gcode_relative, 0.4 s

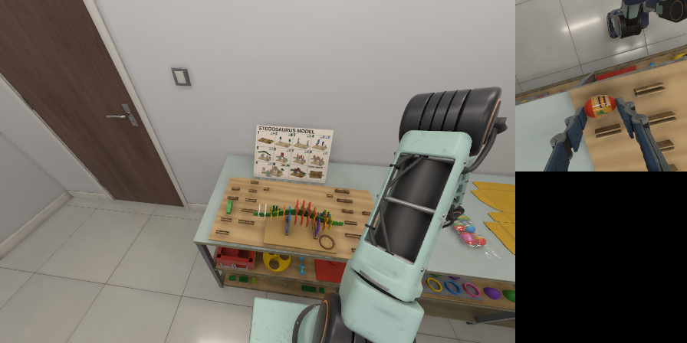R 346 -323 61, 1 -1 -100, 2 100 -1, 55. Base. Camera 2 145 735, 73 9 -68, 12 -99 0

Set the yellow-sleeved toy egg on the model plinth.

G91 G1 X-0.5 Y9.6 Z28.0 A-0.1 B-0.1 C7.4 S50.4
